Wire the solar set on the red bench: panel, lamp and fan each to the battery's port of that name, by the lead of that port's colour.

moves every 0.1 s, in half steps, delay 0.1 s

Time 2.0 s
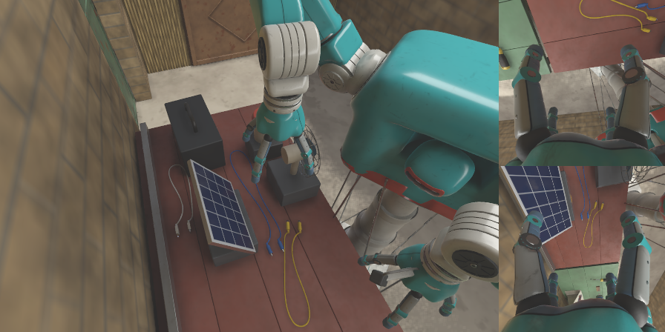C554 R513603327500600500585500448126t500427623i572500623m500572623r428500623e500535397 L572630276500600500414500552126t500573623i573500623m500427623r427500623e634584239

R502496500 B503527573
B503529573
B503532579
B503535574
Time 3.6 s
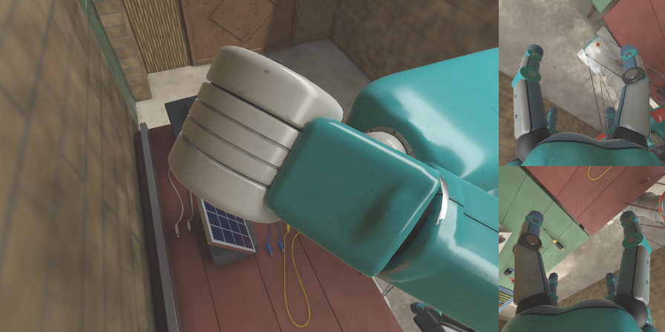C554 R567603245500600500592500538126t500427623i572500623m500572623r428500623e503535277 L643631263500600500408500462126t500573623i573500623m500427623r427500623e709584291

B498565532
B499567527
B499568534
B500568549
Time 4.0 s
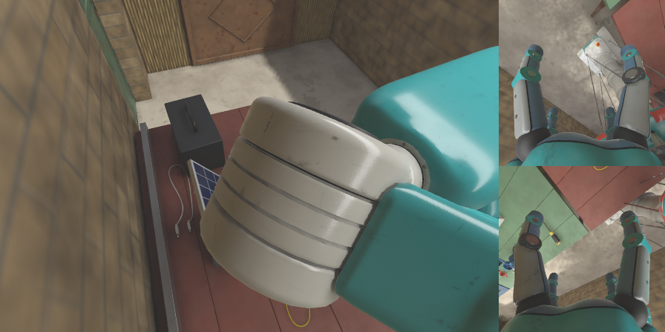C554 R572603243500600500590500544126t500427623i572500623m500572623r428500623e506535270 L647631265500600500410500456126t500573623i573500623m500427623r427500623e711584297

L500496506 B502568556
B506569544
B508567513
B508567492
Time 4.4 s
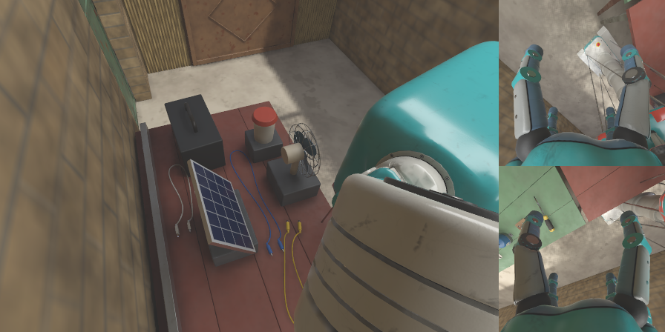C554 R591603238499600500582500557126t500427623i572500623m500572623r428500623e520534254 L661631271499600500418500442126t500573623i573500623m500427623r427500623e718584313

R482496505 L484492503 B506567485
L494494506 B503567484
B496566490
B488564499
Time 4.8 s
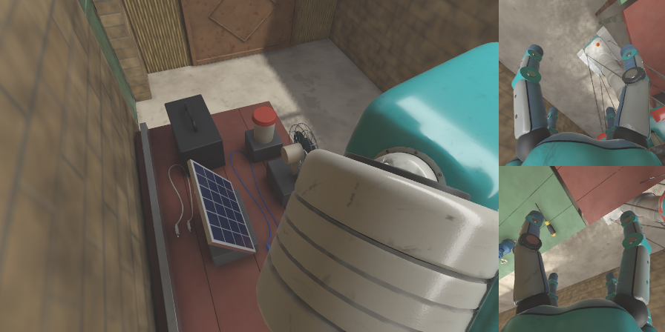C554 R581603242500600500586500551126t500427623i572500623m500572623r428500623e513535263 L654630269500600500414500449126t500573623i573500623m500427623r427500623e715584306

B481563492
B474562483
B467560474
B461558465
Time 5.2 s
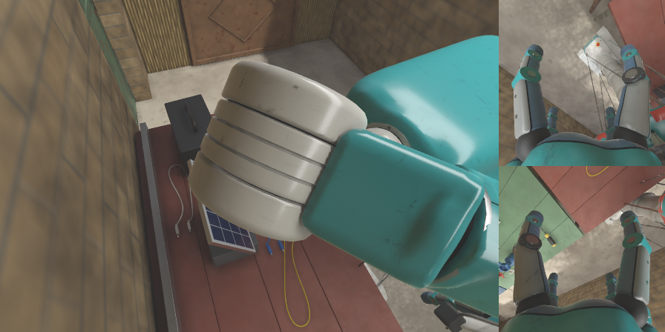C554 R564603258500600500591500541126t500427623i572500623m500572623r428500623e499535287 L640630277500600500409500459126t500573623i573500623m500427623r427500623e705583307

R498498502 L498498500 B456556457
B452554452
R498496504 B449551448
B447548446
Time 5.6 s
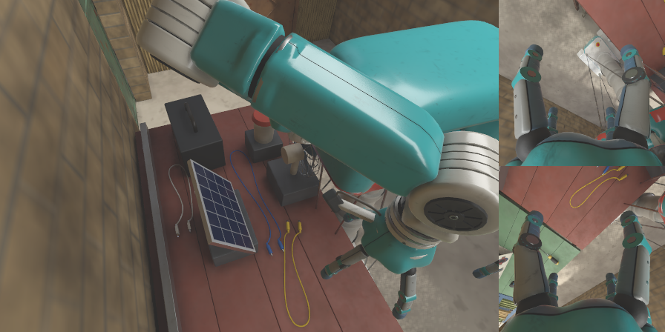C554 R539603291500600500598500521126t500427623i572500623m500572623r428500623e482535332 L617630294500600500402500479126t500573623i573500623m500427623r427500623e688584310

L500498498 B445546442
B445543442
B445540444
B447536450
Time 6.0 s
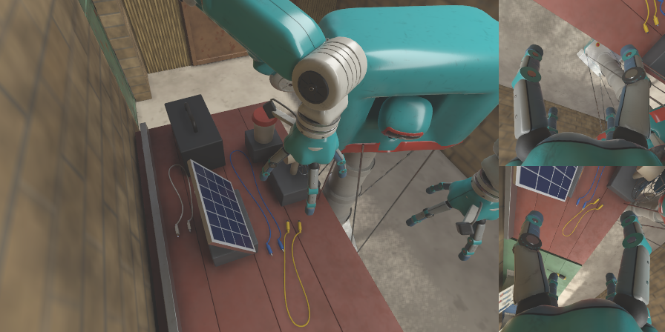C554 R520603330500600500600500499126t500427623i572500623m500572623r428500623e474535383 L597630316500600500400500501126t500573623i573500623m500427623r427500623e669583316

R500498496 B449534451
L500498500 B454531459
B459529467
B465526477
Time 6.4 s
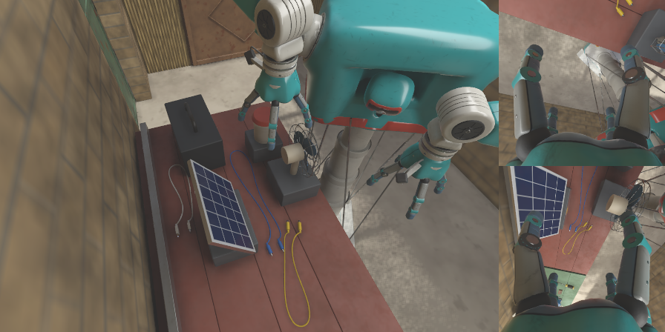C554 R511603364500600500598500481126t500427623i572500623m500572623r428500623e475535424 L584630336500600500402500519126t500573623i573500623m500427623r427500623e655584323

B472525486
B481524497
R502498496 L502498498 B489523508
hold
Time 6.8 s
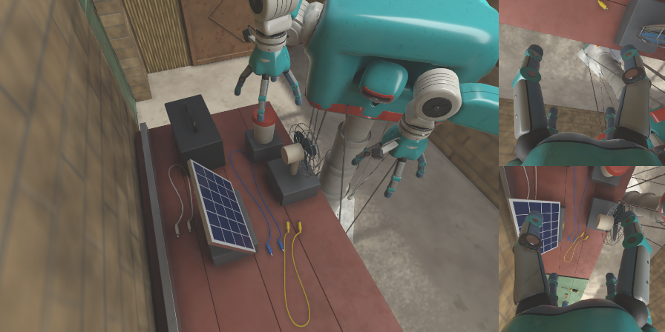C554 R510603376500600500597500476126t500427623i572500623m500572623r428500623e477535439 L581630345500600500403500524126t500573623i573500623m500427623r427500623e651584327

hold
hold
hold
hold
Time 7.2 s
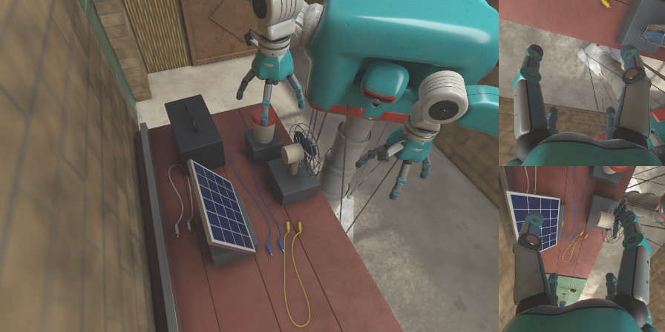C554 R511603374500600500597500478126t500427623i572500623m500572623r428500623e477535436 L583630344500600500402500522126t500573623i573500623m500427623r427500623e653583328

hold
hold
hold
hold
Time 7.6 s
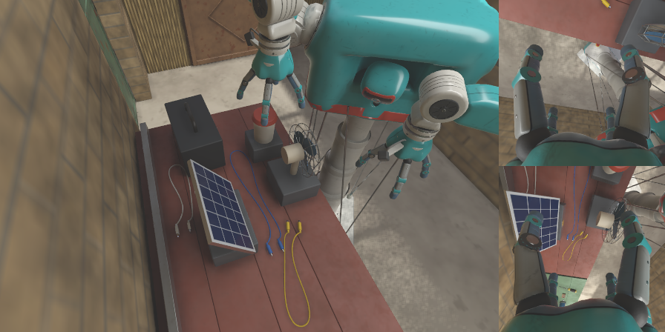C554 R511604374500600500597500478126t500427623i572500623m500572623r428500623e477535436 L583631344500600500402500522126t500573623i573500623m500427623r427500623e653584328

R486490501498488498500 B500500500
R468482498494474496500
R449484493489456493500
R438490496485442489500t500504500i496500500m500496500r504500500
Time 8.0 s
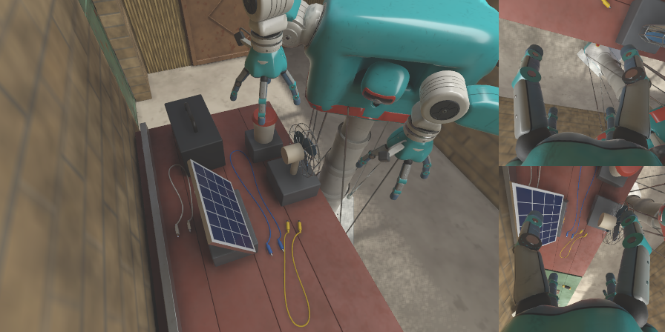C554 R505601372504600496600496496126t500427623i572500623m500572623r428500623e471540440 L583631343500600500402500522126t500573623i573500623m500427623r427500623e653584328

R430500499481436487500t500512500i488500500m500488500r512500500
R426512497479436487500
R425520495477438490500t500510499i490500499m500490499r510500499
R429526495477442492500t500507499i490500499m500490499r510500499 L500498500
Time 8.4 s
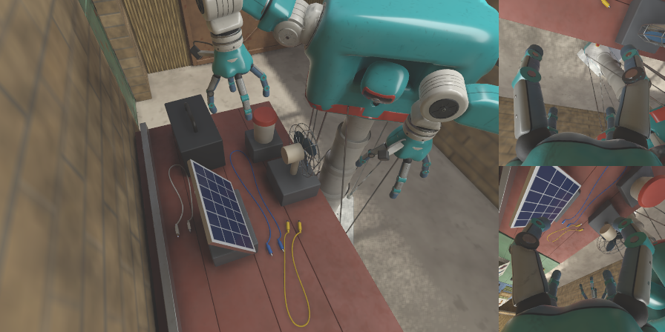C554 R489604371518597486589490543107t500440623i560500623m500560623r440500623e459558448 L583631344500600500402500522126t500573623i573500623m500427623r427500623e653584328

R434528496476444496500t500506500i489500500m500489500r511500500
R436532498474446498500t500505500i488500500m500488500r512500500
R436538496474448500500t500506500i487500500m500487500r513500500
R437544494474448502500t500507500i488500500m500488500r512500500e491540519
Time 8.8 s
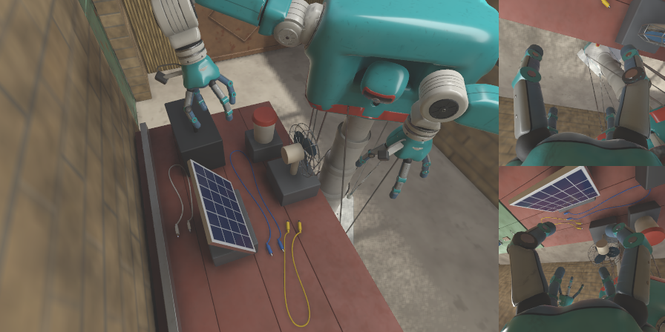C554 R475612370528593477564499576087t500447623i547500623m500547623r453500623e454572454 L583631344500600500402500522126t500573623i573500623m500427623r427500623e653584328

R441548494474450504500t500508500i488500500m500488500r512500500
R444552496472452508500t500508500i488500500m500488500r512500500
R443556494473454512500t500508500i488500500m500488500r512500500
R445562494473454514500t500511500i488500500m500488500r512500500
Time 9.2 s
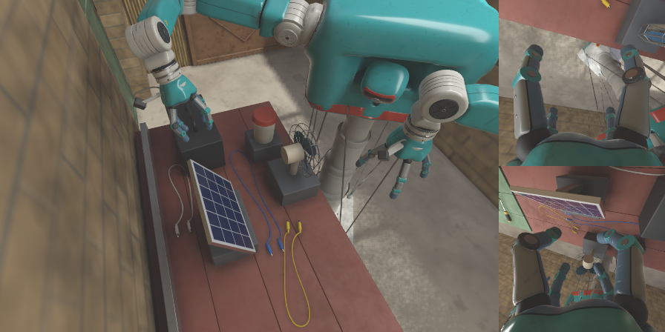C554 R463624368533590471533518593064t500456623i534500623m500534623r466500623e453579456 L583631344500600500402500522126t500573623i573500623m500427623r427500623e653584328

R447566494471452518500t500512500i488500500m500488500r512500500
R447574492471450522500t500512500i488500500m500488500r512500500
R449586489470448528500t500512500i495500500m500495500r505500500
R453594487470446532500t500512500i494500500m500494500r506500500
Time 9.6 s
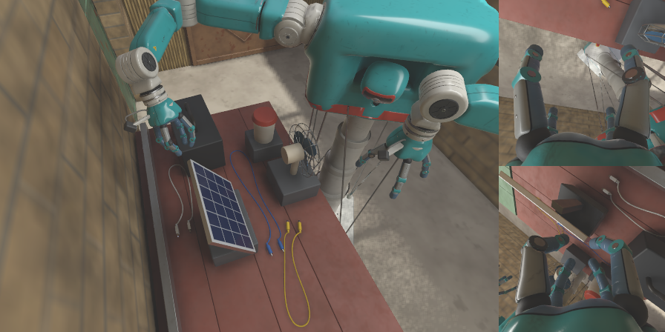C554 R451641366532588464493540591038t500470623i521500623m500521623r479500623e452589456 L583631344500600500402500522126t500573623i573500623m500427623r427500623e653584328

R459602487472446536500t500511500
R465606484473446538500t500506498i486500495m500486495r514500495
R477610482473448538500t500502500i499500500m500499500r501500500
R489616481474448536500t500507497i490500495m500490495r510500495
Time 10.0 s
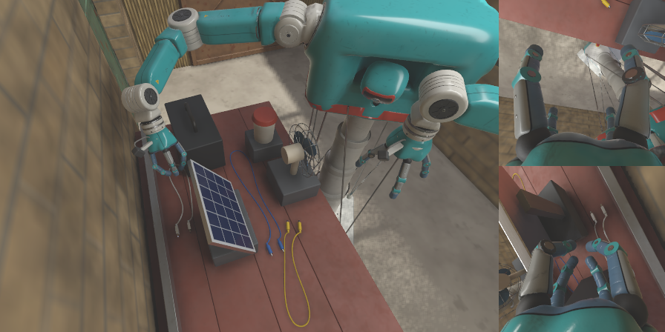C554 R443665362524587457447549570020t500480622i513500621m500513621r487500621e452607453 L583631344500600500402500522126t500573623i573500623m500427623r427500623e653584328

R501620478478450534500t500515493i482500489m500482489r518500489
R506614476482458529500t500501500i501500500m500501500r499500500
R510596477487474519500t500496503i510500504m500510504r490500504
R511574483495488508500
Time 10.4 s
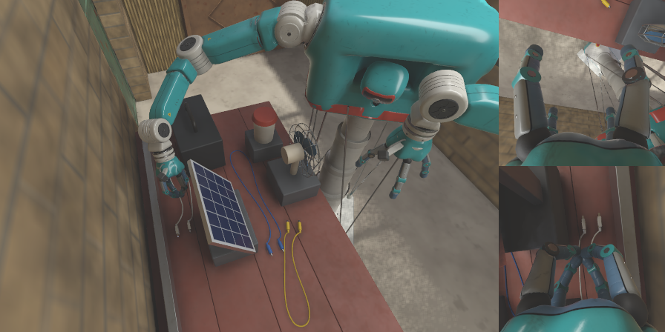C554 R444690357521585452421543543013t500485621i511500620m500511620r489500620e457624448 L583631344500600500402500522126t500573623i573500623m500427623r427500623e653584328

R505540492i507500503m500507503
hold
R500496500498500500500r499500501
hold
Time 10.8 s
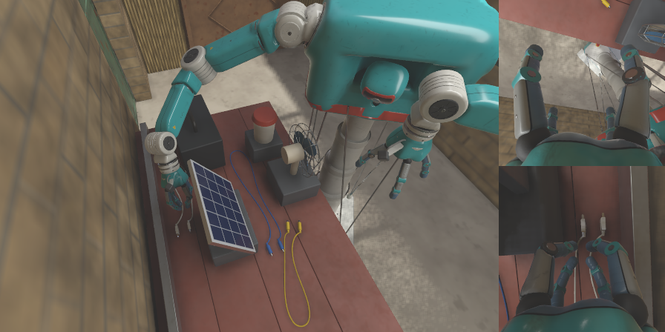C554 R445695355521585452420543541023t500482623i518500623m500518623r482500623e458628446 L583631344500600500402500522126t500573623i573500623m500427623r427500623e653584328

R500496502500500500500
hold
hold
R500494502
R500492504
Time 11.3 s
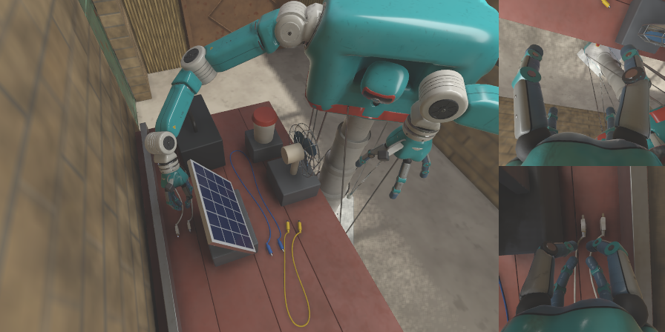C554 R445695355521585452420543541023t500482623i518500623m500518623r482500623e458628446 L583631344500600500402500522126t500573623i573500623m500427623r427500623e653584328

hold
hold
hold
R507506480
R513518457500498500500
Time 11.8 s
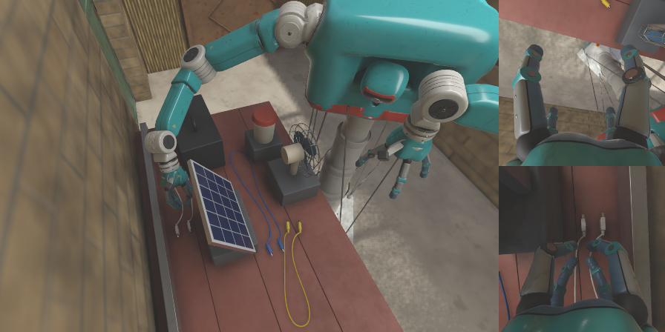C554 R445695355520585452420543541023t500482623i518500623m500518623r482500623e459628445 L583631344500600500402500522126t500573623i573500623m500427623r427500623e653584328

R514526447
R513530451500498502500
R510538469
R505540486
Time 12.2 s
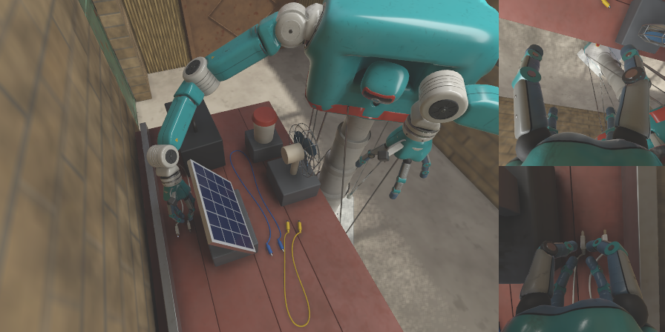C554 R448702345521585452419542540023t500482623i518500623m500518623r482500623e462634434 L583631344500600500402500522126t500573623i573500623m500427623r427500623e653584328

R502528496
R500512498
R500504502
R502500502
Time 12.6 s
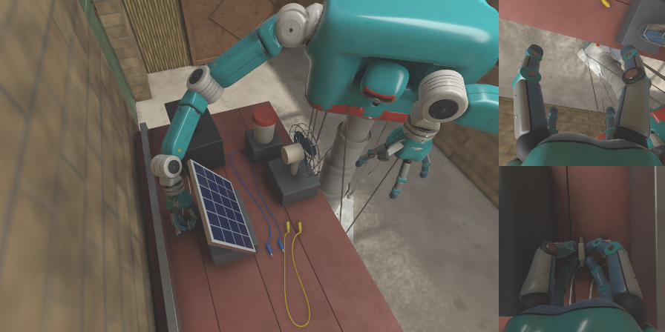C554 R448707343521585452419542540022t500482623i518500623m500517623r482500623e464636431 L583631344500600500402500522126t500573623i573500623m500427623r427500623e653584328

hold
hold
Rt500504500i496500500m500498501r505500500
Rt500505500m500497501
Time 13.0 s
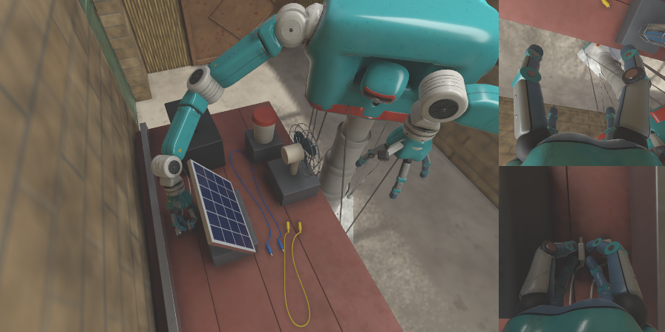C554 R448708343520585452419542540021t500482623i518500623m500517622r482500623e464636432 L583631344500600500402500522126t500573623i573500623m500427623r427500623e653584328

Rt500505500i495500500m500496501r506500500
Rt500505500i495500500m500496500r506500500
Rt500500499i495500500m500501500r501500500
R500500500t500513494i483500491m500483491r518500490
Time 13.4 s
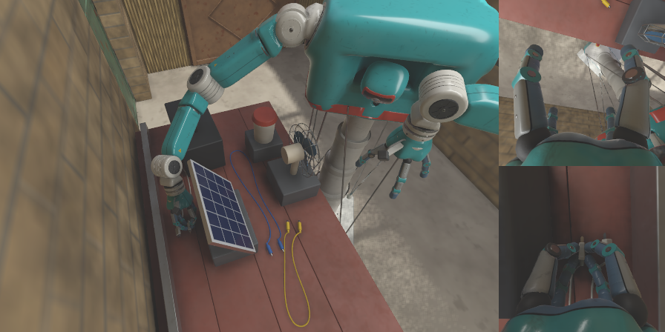C554 R448708343521585452419542540014t500486624i514500624m500514624r486500624e464636432 L583631344500600500402500522126t500573623i573500623m500427623r427500623e653584328

R500502500t500524484i469500476m500468477r533500475
Rt500531476i461500462m500460463r541500461
R500498502i462500463m500461464
Rr539500463
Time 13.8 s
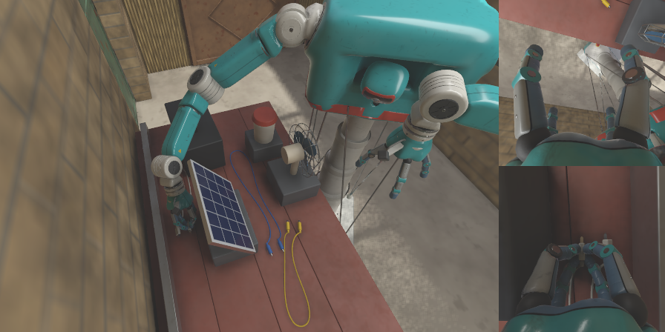C554 R448708343521585452419542540010t500489622i511500623m500512622r489500623e464637431 L583631344500600500402500522126t500573623i573500623m500427623r427500623e653584328

Rt500528478i462500464
hold
hold
hold
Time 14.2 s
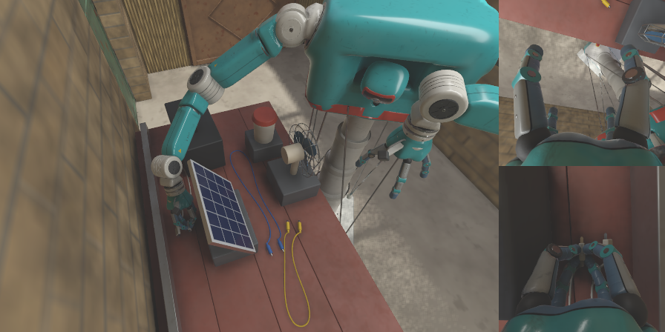C554 R448708343521585452419542540009t500489622i511500623m500512623r489500623e464637431 L583631344500600500402500522126t500573623i573500623m500427623r427500623e653584328

hold
R500490502
R500476502
R500456500t500524483i467500472m500466472r534500471
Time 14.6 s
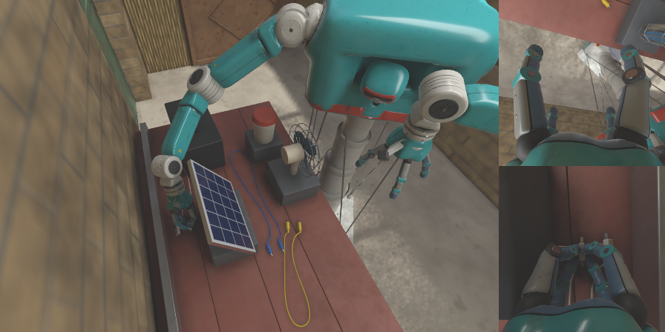C554 R448707344521586452419542540009t500489622i511500623m500512623r489500623e463636432 L583631344500600500402500522126t500573623i573500623m500427623r427500623e653584328

R500444500t500521486i471500477m500470477r531500476
R500440502
R500446502
R500466500
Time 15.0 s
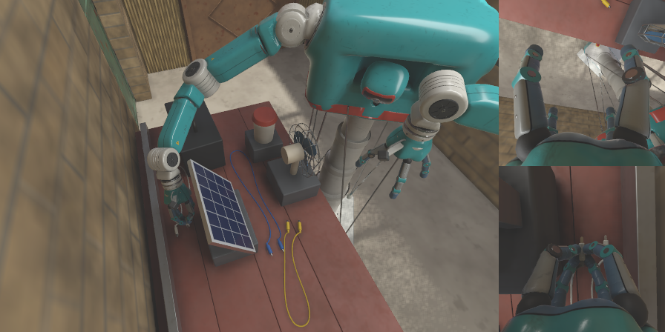C554 R448696344520586452419542540010t500489622i511500623m500512623r489500623e459630435 L583631344500600500402500522126t500573623i573500623m500427623r427500623e653584328

hold
hold
hold
hold
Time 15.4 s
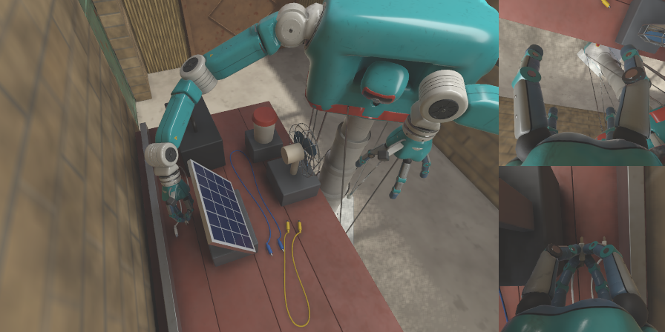C554 R448694343521585452419542540010t500489622i511500623m500512623r489500623e459629435 L583631344500600500402500522126t500573623i573500623m500427623r427500623e653584328

hold
hold
R499476516496506496500e496496526
R496452534494512494500e490482555
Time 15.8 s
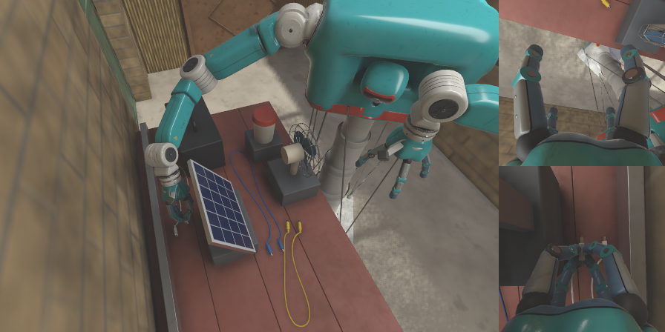C554 R448693344521585452419543540010t500489622i511500623m500512623r489500623e459629438 L583631344500600500402500522126t500573623i573500623m500427623r427500623e653584328

R492430559489516493500
R493414577483520489500
R500410586479522487500t500523484i469500475m500468475r532500474
R510414586475524484500t500525482i466500471m500465471r535500470e516452623
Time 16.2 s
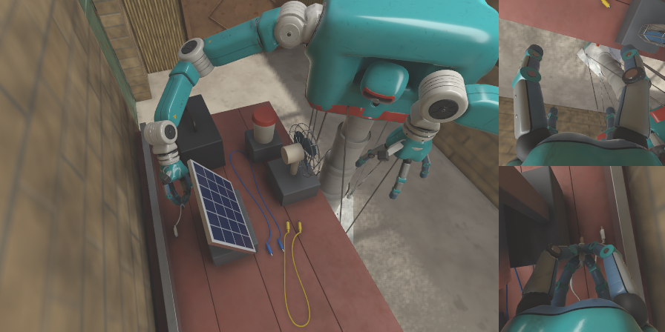C554 R447678357519579441428552546009t500489622i511500623m500512623r489500623e456618460 L583631344500600500402500522126t500573623i573500623m500427623r427500623e653584328

R524422585470526478500t500527479i464500466m500463466r538500465e541480628
R536430584464530474500t500528478i463500464m500462464r539500463
R549446579458532471500
R561458572456534465500
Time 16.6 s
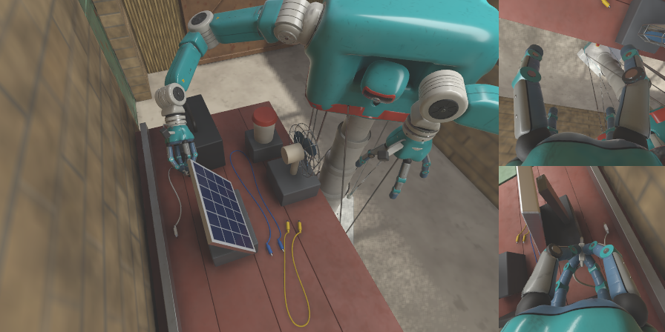C554 R453662374516560421448573545009t500490622i511500622m500512623r489500623e469618487 L583631344500600500402500522126t500573623i573500623m500427623r427500623e653583328

R569472565453534461500
R572484557453532459500
R574496555455528455500
R574506559459526451500
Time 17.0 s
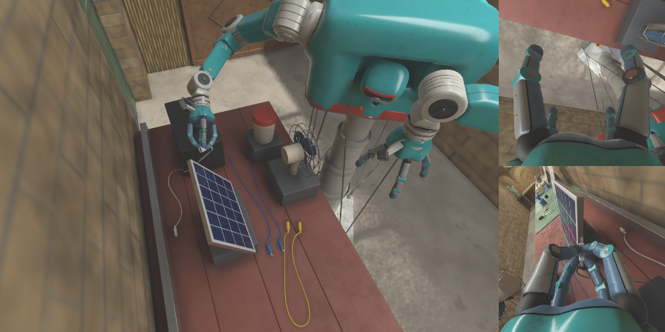C554 R467656387507526404482595525009t500490622i511500622m500512623r489500623e503636503 L583631344500600500402500522126t500573623i573500623m500427623r427500623e653583328

R569514569464524448500
R562522584470520446500
R541530597479516449500
R517536607489512453500
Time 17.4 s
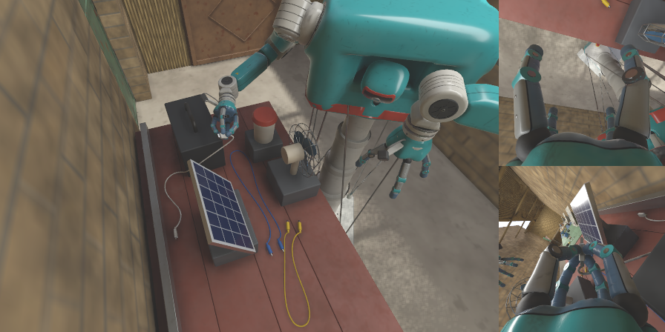C554 R481660404494501400522597500009t500490622i511500622m500512623r489500623e539642504 L583631344500600500402500522126t500573623i573500623m500427623r427500623e653583328

R498540612497508460500
R486540613504504468500t500526480i464500468m500463467r537500466
R478542612504504472500t500521485i470500476m500469476r531500475
R475544608502504476500t500520486i471500478m500470477r530500477
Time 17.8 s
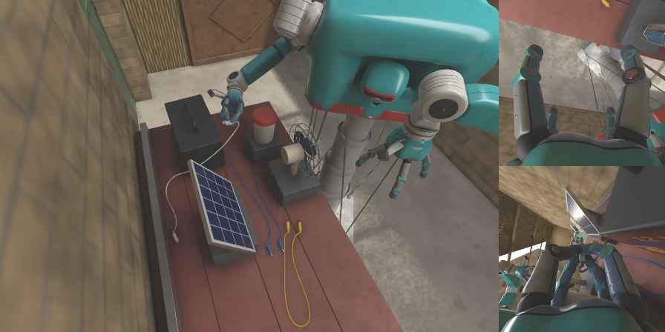C554 R480669428489503401549587497009t500490622i511500622m500512623r489500623e544635509 L583631344500600500402500522126t500573623i573500623m500427623r427500623e653583328

R471546606503504480500
R469548608501502482500
R467548606499502484500t500523483i468500473m500467473r533500472
R467550602497504484500t500522485i469500476m500468475r532500475
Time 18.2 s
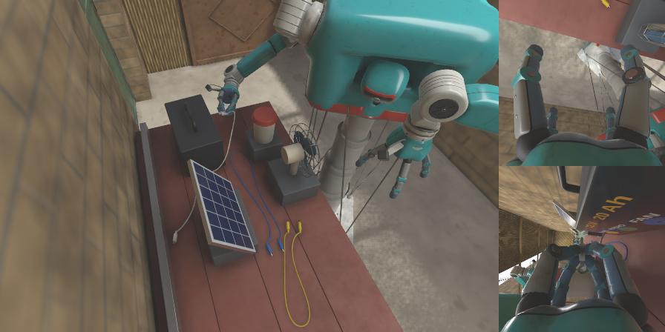C554 R473680452487505401561579496009t500490622i511500623m500512623r489500623e537634510 L583631344500600500402500522126t500573623i573500623m500427623r427500623e653583328

R473544580495504486500t500524482i467500471m500465471r535500470
R478536558495502486500t500527479i464500467m500463466r537500465
R486520533t500528478i463500465m500462464r538500463
Rt500524483i467500472m500466471r534500471
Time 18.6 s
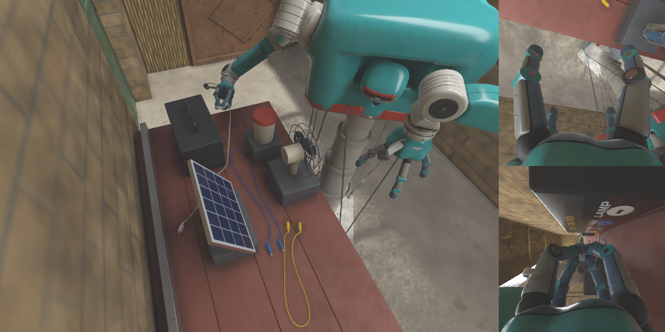C554 R468689468485503401569572492008t500490622i511500622m500512623r489500623e527638508 L583631344500600500402500522126t500573623i573500623m500427623r427500623e653583328

Rt500520487i471500478m500470477r530500477
hold
hold
hold
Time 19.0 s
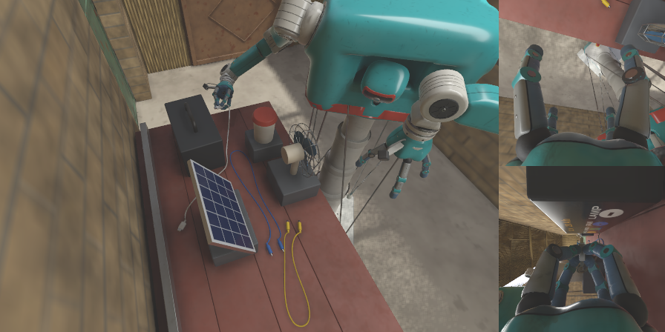C554 R467689468485503401569572492009t500490622i511500623m500512623r489500623e527638508 L583631344500600500402500522126t500573623i573500623m500427623r427500623e653583328

R500498500
R502500500
hold
R500498500
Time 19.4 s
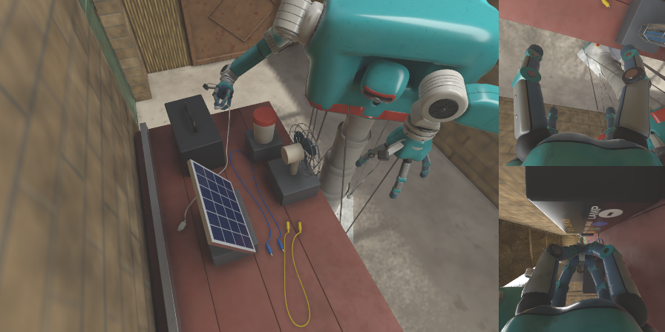C554 R468690468485503401569572492009t500490622i511500623m500512623r489500623e527638508 L583631344500600500402500522126t500573623i573500623m500427623r427500623e653583328

hold
hold
R494528494500502500500
R485554489
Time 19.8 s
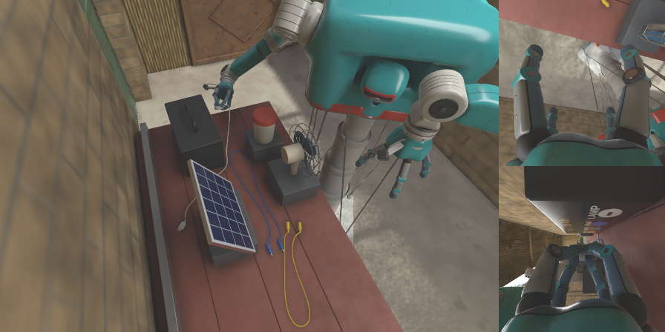C554 R467690468485503401569572492009t500490622i511500623m500512623r489500623e525640506 L583631344500600500402500522126t500573623i573500623m500427623r427500623e653583328

R477550486
R471528488
R473510492
R478498498
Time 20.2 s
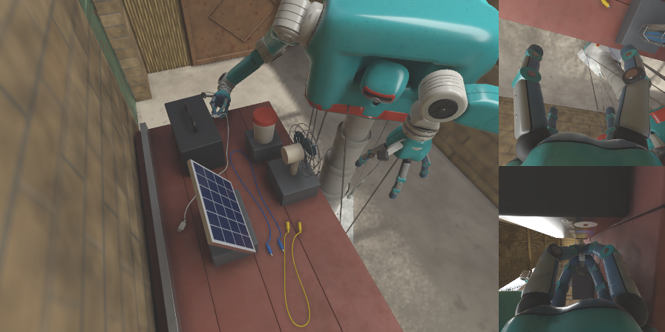C554 R462700465484503401569572491009t500490622i511500623m500512623r489500623e516646500 L583631344500600500402500522126t500573623i573500623m500427623r427500623e653583328

R482496499
R486496499
R492498497
Rt500522485i470500476m500468475r532500475
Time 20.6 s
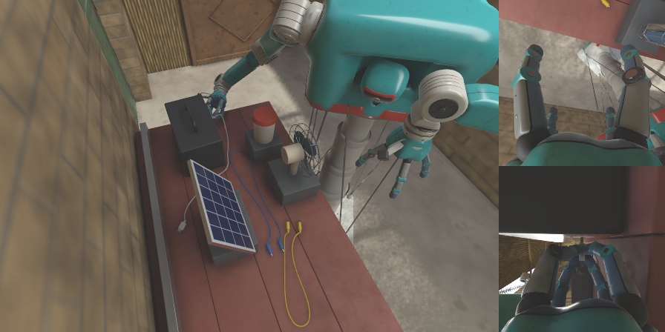C554 R459700465485503401569572492009t500490622i511500623m500512623r489500623e514646499 L583631344500600500402500522126t500573623i573500623m500427623r427500623e653583328

R497498492t500525482i467500472m500465471r535500470
R499496490t500527479i464500467m500463466r537500465
R499496488t500528478i463500465m500462464r538500463
R499498490
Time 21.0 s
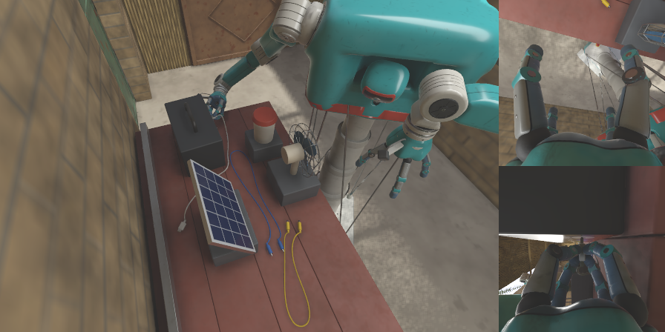C554 R459700464484503401569572491008t500490622i511500622m500512623r489500623e515646499 L583631344500600500402500522126t500573623i573500623m500427623r427500623e653583328

hold
R498496496
R498496498
R496496502
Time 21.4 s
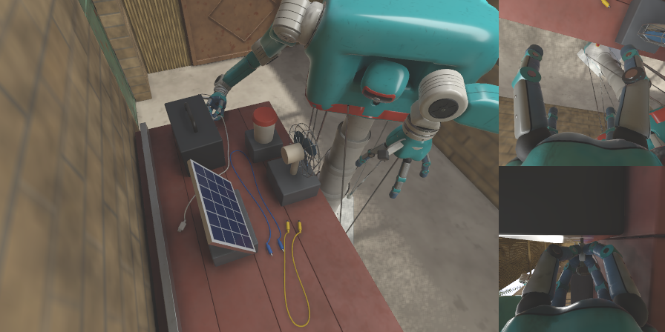C554 R459700463484503401569572491008t500490622i511500622m500512623r489500623e515646499 L583631344500600500402500522126t500573623i573500623m500427623r427500623e653583328

R494496504
R494496506
R496496502
R498496500
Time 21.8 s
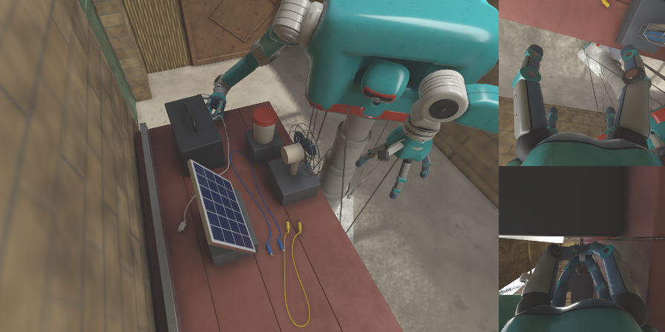C554 R459700464485503401569572492008t500490622i511500623m500512623r489500623e513646498 L583631344500600500402500522126t500573623i573500623m500427623r427500623e653583328

hold
hold
R496496498
R492496497
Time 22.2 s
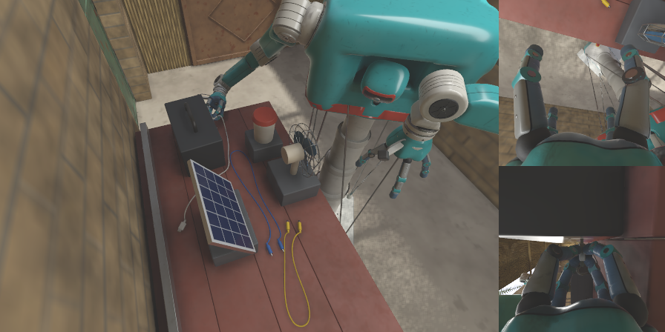C554 R459700464485503401569572492008t500490622i511500623m500512623r489500623e514646499 L583631344500600500402500522126t500573623i573500623m500427623r427500623e653583328

R490496495
R488496495
R485496493
R483496491
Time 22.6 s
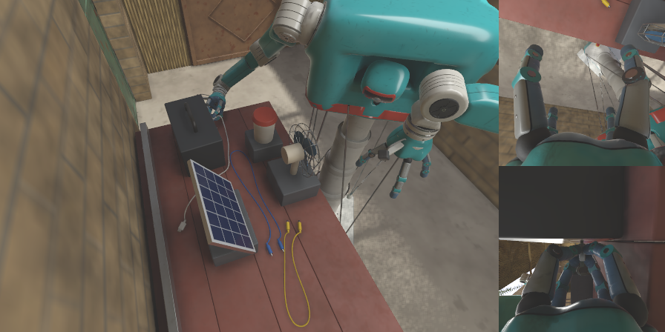C554 R458700463485503401569572492008t500490622i511500622m500512623r489500623e513646498 L583631344500600500402500522126t500573623i573500623m500427623r427500623e653583328

hold
R490496495
hold
hold
R494494496t500515491i478501486m500477485r523501485
